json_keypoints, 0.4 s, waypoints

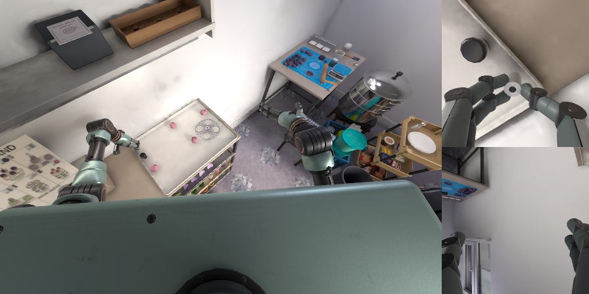R 500 -269 1199, 91 0 -42, 0 100 0, 126, tips 0 -75 146, 12 74 147, -12 74 147. L 515 465 908, 12 -1 -99, 12 99 0, 12, tips 0 14 144, 12 -16 146, -12 -13 145. Base. Camera 115 -4 1658, 43 -3 -90, -7 -100 0
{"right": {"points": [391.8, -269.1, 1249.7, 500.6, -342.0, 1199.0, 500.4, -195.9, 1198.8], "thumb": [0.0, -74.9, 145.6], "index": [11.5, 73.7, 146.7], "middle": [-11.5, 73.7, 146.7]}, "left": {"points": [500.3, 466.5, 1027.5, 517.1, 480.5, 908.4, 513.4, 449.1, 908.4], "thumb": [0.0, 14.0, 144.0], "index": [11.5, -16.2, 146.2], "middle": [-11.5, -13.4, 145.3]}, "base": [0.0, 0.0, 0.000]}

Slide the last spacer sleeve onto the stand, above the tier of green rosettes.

{"right": {"points": [391.4, -269.1, 1249.7, 500.3, -342.1, 1199.0, 500.0, -196.0, 1198.7], "index": [11.5, 73.6, 146.8], "middle": [-11.5, 73.6, 146.8]}, "left": {"points": [470.0, 440.2, 1095.8, 485.4, 449.4, 976.7, 483.9, 429.5, 976.6], "thumb": [0.0, 2.6, 139.5], "index": [11.5, -3.5, 141.7], "middle": [-11.5, -5.9, 142.9]}, "base": [-0.2, 0.0, 0.000]}
